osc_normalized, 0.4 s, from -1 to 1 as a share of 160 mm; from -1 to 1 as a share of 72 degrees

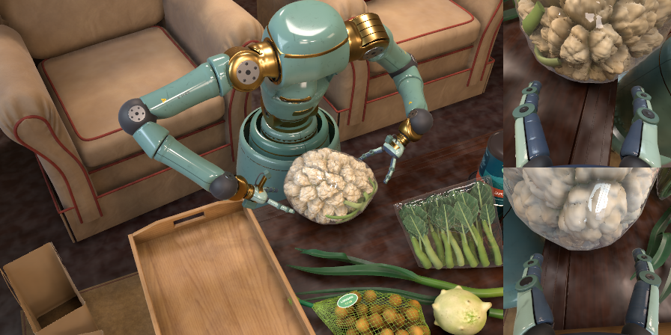R 298 -153 79, 10 82 -56, 98 2 21, 83, tips 0 -50 96, 0 49 97. L 278 118 60, 15 -81 -57, -98 -19 1, 83, tips 0 50 96, 0 -49 97. Camera 1109 -504 1080, -67 23 -71, 36 93 -4

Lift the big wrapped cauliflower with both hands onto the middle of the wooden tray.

[-0.016, 0.232, -0.074, 0.000, 0.004, 0.016, -1.00, 0.000, 0.000, 0.000, 0.000, 0.000, 0.000, 0.011, -0.218, -0.061, -0.024, -0.001, 0.020, -1.00, 0.000, 0.000, 0.000, 0.000, 0.000, 0.000]
